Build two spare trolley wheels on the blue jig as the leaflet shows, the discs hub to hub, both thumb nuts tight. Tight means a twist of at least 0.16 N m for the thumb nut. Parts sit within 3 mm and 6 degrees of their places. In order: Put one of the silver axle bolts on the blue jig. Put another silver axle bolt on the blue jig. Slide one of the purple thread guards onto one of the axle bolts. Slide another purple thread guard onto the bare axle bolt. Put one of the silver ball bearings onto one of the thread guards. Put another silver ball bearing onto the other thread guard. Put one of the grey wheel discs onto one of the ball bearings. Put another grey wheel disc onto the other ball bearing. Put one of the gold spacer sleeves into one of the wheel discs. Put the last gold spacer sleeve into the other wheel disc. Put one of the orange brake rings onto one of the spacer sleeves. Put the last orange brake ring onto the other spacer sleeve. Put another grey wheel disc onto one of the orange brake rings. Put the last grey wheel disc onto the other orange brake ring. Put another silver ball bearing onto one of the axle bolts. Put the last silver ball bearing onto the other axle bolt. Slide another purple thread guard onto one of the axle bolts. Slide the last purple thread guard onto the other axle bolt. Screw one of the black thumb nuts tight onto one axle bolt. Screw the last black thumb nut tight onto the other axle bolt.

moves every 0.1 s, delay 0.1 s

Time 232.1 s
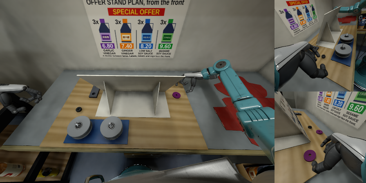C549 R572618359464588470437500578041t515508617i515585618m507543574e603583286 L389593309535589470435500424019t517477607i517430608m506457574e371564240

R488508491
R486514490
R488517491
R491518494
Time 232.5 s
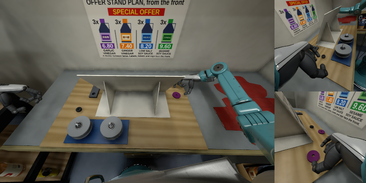C549 R568622356464588470437500578041t515508617i516585618m507543574e603586283 L389593309535589470435500424019t517477607i517430608m506457574e371564240

R495517496
R498513498
R499510499t500502497i500498496
R498509499t500505492i500495492
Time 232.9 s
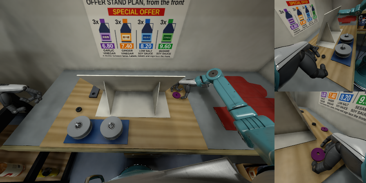C549 R565628354464588470437500578041t515508617i516585618m507543574e602589281 L389593309535589470435500424019t517477607i517430608m506457574e371564240

R497512497t499506492
R496511498t499507493i500495493
Rt499506496i500495497
Rt500507497i501494498
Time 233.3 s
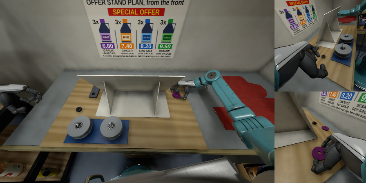C549 R565631354463588470437500578034t517513609i516580609m507543574e602590281 L389593309535589470435500424019t517477607i517430608m506457574e371564240

R500504499i501495500
R500503499500500500500t499501500i500497500
Rt499504500i500494499m500500497
Rt499508499i501490498
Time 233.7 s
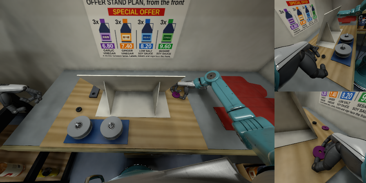C549 R564631354463588471437499578028t517518607i516578608m507543574e602590280 L389593309535589470435500424019t517477607i517430608m506457574e371564240

Rm500500497
Rt500510498i501489497m500500497
Rm500500497
Rm500500497
R501499499
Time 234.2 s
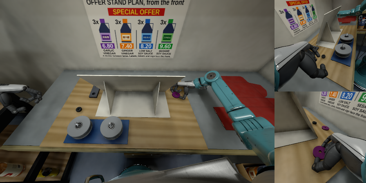C549 R564631354463588471437500578028t517518607i516577607m507543569e602590280 L389593309535589470435500424019t517477607i517430608m506457574e371564240

R500495499m500500497
R500491499
R500488500
R500487500m500500497
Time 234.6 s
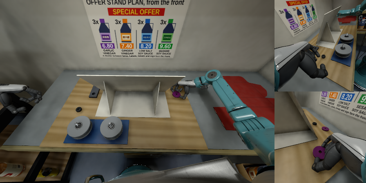C549 R564629354464588471437500578028t517518607i516577607m507544566e602590280 L389593309535589470435500424019t517477607i517430608m506457574e371564240

R500487500
R500492500
R500497500m500501499
hold
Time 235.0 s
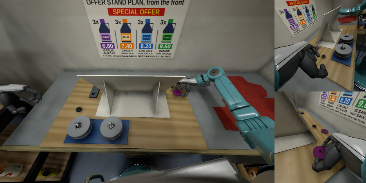C549 R564624354463588471437500578028t517518607i516577607m507544563e603589280 L389593309535589470435500424019t517477607i517430608m506457574e371564240

hold
R500496491
R499492481
R496488470500499500500
R493485463500498500500
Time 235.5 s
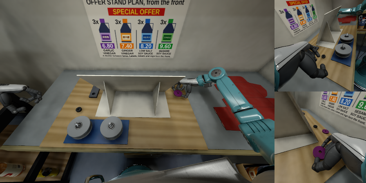C549 R564623350464588471437500578028t517518607i516577607m507544563e606589276 L389593309535589470435500424019t517477607i517430608m506457574e371564240

R490483460500497500500
R486483459500497501500
R482484461499497501500
R479485462499497500500
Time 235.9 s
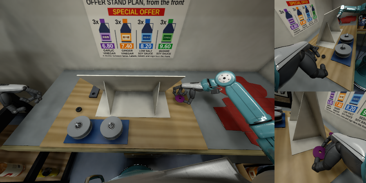C549 R560616334465589470435499576028t517518607i516577607m507544563e613589264 L389593309535589470435500424019t517477607i517430608m506457574e371564240

R476486465500497500500
R472487467500496501500
R468488469
R466488472499497501500e494507499
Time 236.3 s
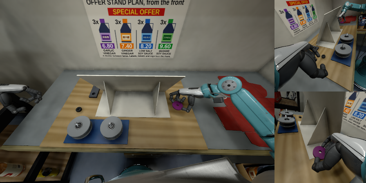C549 R550610318466589469432499573028t517518607i516577607m507544563e616588256 L389593309535589470435500424019t517477607i517430608m506457574e371564240

R464489475500496500500e490509505
R462490477500496500500e487510510
R459492480500497501500e484512515
R458493482500497501500e479514518
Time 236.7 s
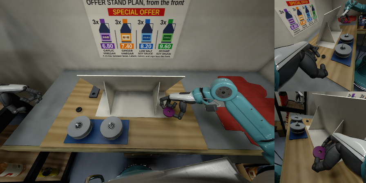C549 R534606307468589467428499570028t517518607i516577607m507544563e613592258 L389593309535589470435500424019t517477607i517430608m506457574e371564240

R457494485500497500500e474515521
R457494486500497500500e468515523
R456495488500497501500
R455496490500497501500
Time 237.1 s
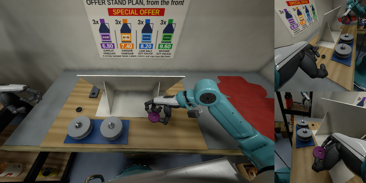C549 R516603300469589466425500566028t517518607i516577607m507544563e602598267 L389593309535589470435500424019t517477607i517430608m506457574e371564240

R455497492500497500500
R455498493500497500500
R455498494
R455498495501498501500
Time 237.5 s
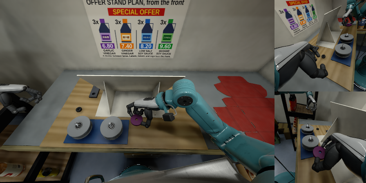C549 R497602296471589464422500563028t517518607i516577607m507544563e585603276 L389593309535589470435500424019t517477607i517430608m506457574e371564240

R454499496501497501500
R454500497500497500500
R454500498500497500500e466492518
R454501499501497501500e474484524
